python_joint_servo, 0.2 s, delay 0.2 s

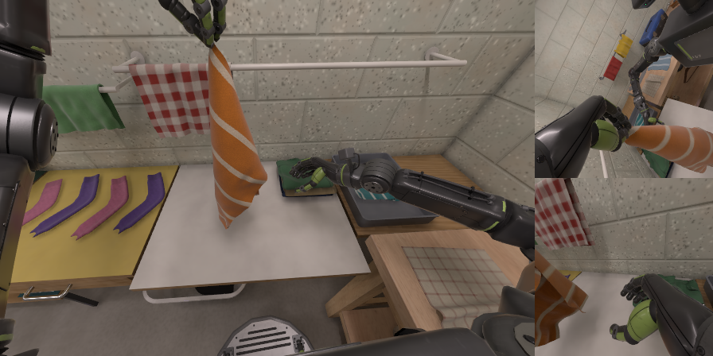R joints 56 70 -66 120 63 -29 74, 480 -156 182, 7 75 -66, 100 -5 5, 54, tips 15 12 124, 22 82 125, 4 82 125, -13 82 121, -27 84 110. L joints 107 13 -38 58 114 -107 -55, 449 32 548, 19 -32 -93, 51 84 -18, 0, tips 15 -48 121, 22 -55 125, 4 -57 124, -12 -52 121, -28 -54 109. Torso joints 436. Base. Head -8 45. Camera 104 -13 588, 70 -10 -71, -14 -99 0
right.servo_j([0.973, 1.215, -1.151, 2.094, 1.104, -0.511, 1.298])
right.gripper.move(0.054)
right.move_thumb(0.015, 0.012, 0.124)
right.move_index(0.022, 0.082, 0.125)
right.move_middle(0.004, 0.082, 0.125)
right.move_ring(-0.013, 0.082, 0.121)
right.move_little(-0.027, 0.084, 0.110)
left.servo_j([1.862, 0.227, -0.660, 1.004, 1.998, -1.869, -0.965])
left.gripper.move(0.000)
left.move_thumb(0.015, -0.048, 0.121)
left.move_index(0.022, -0.055, 0.125)
left.move_middle(0.004, -0.057, 0.124)
left.move_ring(-0.012, -0.052, 0.121)
left.move_little(-0.028, -0.054, 0.109)
torso.move(0.436)
base.move(0.000, 0.000, 0.000)
head.move(-0.139, 0.785)

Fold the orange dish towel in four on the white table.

right.servo_j([0.908, 1.217, -1.118, 2.144, 0.952, -0.493, 1.452])
right.move_thumb(0.015, 0.013, 0.124)
right.move_index(0.021, 0.082, 0.125)
right.move_ring(-0.013, 0.081, 0.121)
right.move_little(-0.027, 0.083, 0.110)
left.servo_j([1.862, 0.227, -0.660, 1.005, 1.998, -1.869, -0.965])
left.move_thumb(0.017, -0.057, 0.117)
left.move_index(0.021, -0.047, 0.121)
left.move_middle(0.005, -0.053, 0.123)
head.move(-0.142, 0.786)
